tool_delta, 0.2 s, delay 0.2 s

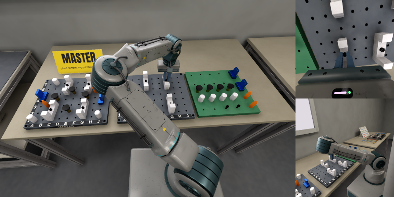R 108 585 559, 0 100 0, -100 0 -2, 11. Base. Head -1 54. Camera 644, 0 81 58, 100 0 0

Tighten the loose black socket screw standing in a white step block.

R500500500500500494490 B500500500 E499500
